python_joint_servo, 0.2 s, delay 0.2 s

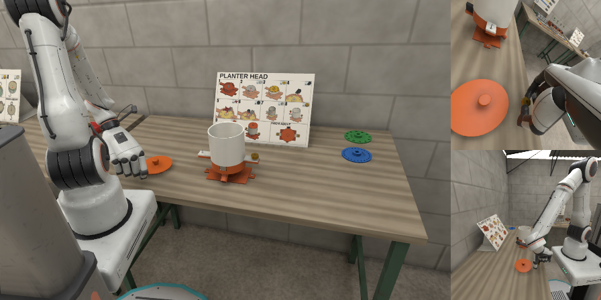R joints -21 12 136 -40 79 141, 329 19 26, 0 1 -100, -66 -75 -1, 7, tips 24 45 154, 25 84 156, 9 62 92, -14 58 81, -31 59 74. Torso joints 524. Base. Camera -460 -455 627, 84 15 -52, 13 -99 -7
arm.servo_j([-0.365, 0.201, 2.369, -0.694, 1.381, 2.469])
arm.gripper.move(0.007)
arm.move_thumb(0.024, 0.045, 0.154)
arm.move_index(0.025, 0.084, 0.156)
arm.move_middle(0.009, 0.062, 0.092)
arm.move_ring(-0.014, 0.058, 0.081)
arm.move_little(-0.031, 0.059, 0.074)
torso.move(0.524)
base.move(0.000, 0.000, 0.000)

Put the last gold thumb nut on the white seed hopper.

arm.servo_j([-0.073, 0.184, 2.253, -0.752, 1.547, 2.355])
arm.gripper.move(0.000)
arm.move_thumb(0.026, 0.063, 0.147)
arm.move_index(0.028, 0.069, 0.148)
arm.move_middle(0.009, 0.064, 0.089)
arm.move_ring(-0.015, 0.060, 0.080)
arm.move_little(-0.030, 0.059, 0.073)
